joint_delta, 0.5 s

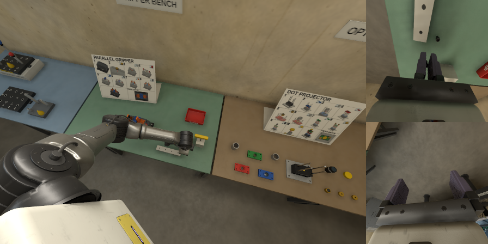R joints -32 103 8 120 88 -63 35, 368 -456 409, 0 0 -100, 0 -100 0, 94. L joints 22 34 -64 86 -143 70 -10, 386 206 64, 0 0 -100, 86 51 0, 9. Torso joints 673. Base. Head 45 64. Camera 204 43 941, 31 31 -90, 71 -71 0

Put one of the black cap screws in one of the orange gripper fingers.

R500500500500500500501500 L471741558745603533499491
